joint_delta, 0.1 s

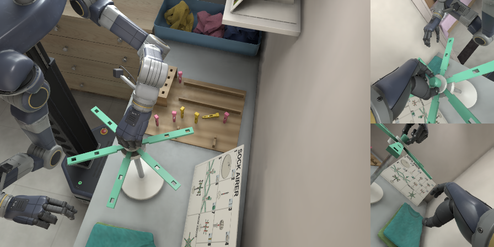R joints 105 19 -10 109 85 -108 -64, 255 -476 1048, 59 -2 -81, 80 21 57, 70, tips 15 4 125, 24 89 126, 6 89 125, -10 40 66, -21 39 60. L joints -22 77 -42 62 74 -92 -34, 388 -228 1129, 0 -1 -100, 31 95 -1, 16, tips 15 -25 125, 15 -66 126, 7 -45 69, -10 -41 62, -21 -41 56. Torso joints 625. Base. Camera 623 -575 1893, -10 50 -86, 97 25 3

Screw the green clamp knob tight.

R500500500500500500500501t500500500i500500500m500500500r500500500l500500500 L500500500500500500500484t495487498i506512497m500500499r500500500l500500499 B500500500
